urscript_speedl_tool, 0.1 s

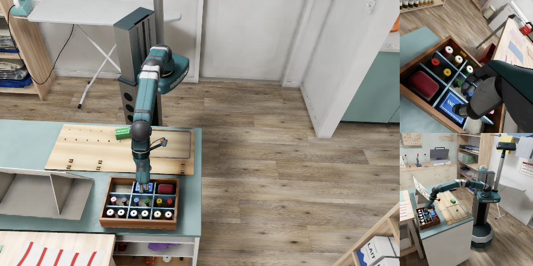R -155 1032 675, 0 98 18, -2 18 -98, 36, tips 15 21 125, 21 72 125, 4 72 125. Base. Camera 1133, 4 73 68, 100 -6 0

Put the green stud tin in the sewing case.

speedl(in_tool([0.000, 0.000, 0.000, 0.00, 0.00, 0.00]), a=5)
rq_move(159)
set_thumb([0.000, 0.000, 0.000])
set_index([0.000, 0.000, 0.000])
set_middle([0.000, 0.000, 0.000])
set_base([0.000, 0.000, 0.00])
